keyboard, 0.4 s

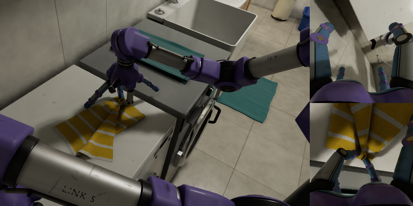R -41 704 708, -1 100 0, -44 0 90, 16, tips 0 -17 179, 146 0 158, 0 19 179, -146 0 157. L -191 515 159, 0 100 -4, 22 4 98, 195, tips 0 110 179, 110 0 179, 0 -110 179, -110 0 179. Camera 725, 9 70 71, 99 -12 0

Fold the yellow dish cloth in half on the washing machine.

R> x16 thumb 0 6 0 middle 0 -6 -1
